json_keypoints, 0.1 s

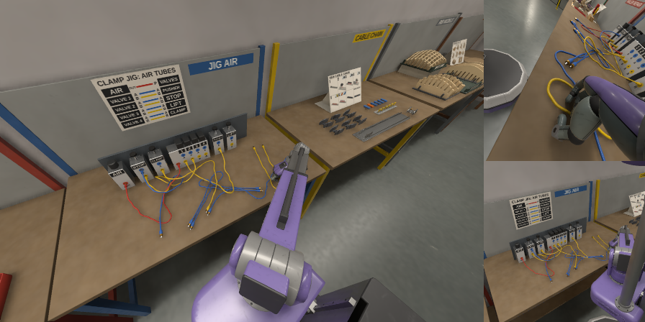R 336 -461 -2, -9 -3 -100, 47 88 -7, 11, tips 17 26 104, 17 69 105, 6 36 86, -9 31 79, -18 32 70. Base. Camera 15 117 838, 51 -45 -73, -66 -75 0
{"arm": {"points": [346.8, -457.9, 117.7, 328.5, -474.8, -0.7, 343.3, -447.3, -2.8], "thumb": [17.4, 26.5, 103.7], "index": [17.3, 69.4, 105.0], "middle": [6.4, 36.1, 86.3], "ring": [-9.1, 31.0, 78.6], "little": [-17.8, 31.8, 69.7]}, "base": [0.0, 0.0, 0.000]}

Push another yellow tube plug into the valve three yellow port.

{"arm": {"points": [347.6, -459.0, 134.1, 329.2, -476.3, 15.7, 344.2, -448.3, 13.6], "thumb": [17.3, 26.4, 103.7], "index": [16.7, 70.5, 105.3], "middle": [6.3, 36.2, 86.5], "ring": [-9.1, 31.0, 77.1], "little": [-17.6, 32.1, 70.7]}, "base": [-0.1, 0.0, 0.000]}
